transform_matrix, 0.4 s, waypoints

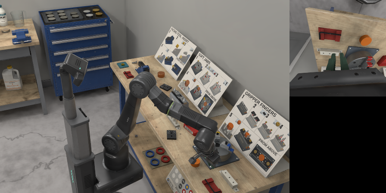R 342 -464 1031, 39 2 -92, -5 100 0, 13. Base. Camera -544 -1204 2168, 46 69 -56, 84 -54 1
matrix: -0.921 -0.049 0.388 0.342 -0.044 0.999 0.022 -0.464 -0.388 0.003 -0.922 1.031; gripper: 0.013
base: 0.000 0.000 0.000

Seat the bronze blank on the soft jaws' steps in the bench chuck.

matrix: -0.615 -0.646 0.452 0.315 -0.740 0.671 -0.047 -0.474 -0.273 -0.363 -0.891 0.989
